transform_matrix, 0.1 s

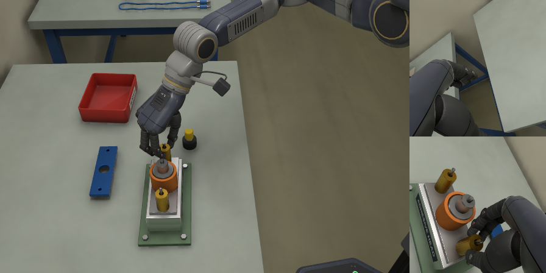R 524 -247 118, 0 0 -100, 83 56 0, 15, tips 14 31 124, 25 61 125, 6 61 125, -10 42 56, -22 42 51. L 413 302 276, 0 0 -100, -100 0 0, 96, tips 15 12 123, 21 -106 124, 4 -106 125, -13 -107 122, -28 -104 102. Base. Camera 540 358 760, -12 -69 -71, -98 18 -1
right matrix: -0.557 0.831 -0.002 0.524 0.831 0.557 -0.005 -0.247 -0.003 -0.004 -1.000 0.118; gripper: 0.015; thumb: 0.014 0.031 0.124; index: 0.025 0.061 0.125; middle: 0.006 0.061 0.125; ring: -0.010 0.042 0.056; little: -0.022 0.042 0.051
left matrix: 0.000 -1.000 0.001 0.413 -1.000 0.000 -0.001 0.302 0.001 -0.001 -1.000 0.276; gripper: 0.096; thumb: 0.015 0.012 0.123; index: 0.021 -0.106 0.124; middle: 0.004 -0.106 0.125; ring: -0.013 -0.107 0.122; little: -0.028 -0.104 0.102
base: 0.000 0.000 0.000

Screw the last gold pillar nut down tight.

right matrix: -0.281 0.960 -0.004 0.525 0.960 0.281 -0.004 -0.247 -0.003 -0.005 -1.000 0.117; gripper: 0.001; thumb: 0.017 0.059 0.112; index: 0.022 0.048 0.120; middle: 0.006 0.049 0.119; ring: -0.010 0.043 0.056
left matrix: 0.001 -1.000 0.001 0.413 -1.000 -0.001 -0.002 0.302 0.002 -0.001 -1.000 0.276
